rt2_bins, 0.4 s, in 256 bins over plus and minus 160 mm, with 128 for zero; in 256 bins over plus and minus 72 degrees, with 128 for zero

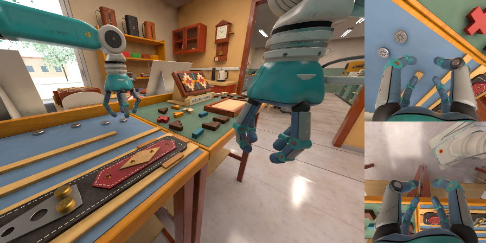R 366 -83 944, 0 0 -100, -28 96 0, 40, tips 0 -27 123, 27 0 123, 0 27 123, -27 0 123. L 533 300 924, 0 0 -100, 72 -69 0, 49, tips 0 31 123, 31 0 123, 0 -31 123, -31 0 123. Base. Camera 168 18 1059, 91 18 -38, 19 -98 0

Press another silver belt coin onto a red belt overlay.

0 129 127 128 128 128 128 173 128 128 128 128 128 128 128 128 128 128 128 128 163 165 121 128 128 147 155 128 128 128 128 128 128 128 128 128 128 128 128 128 128 128
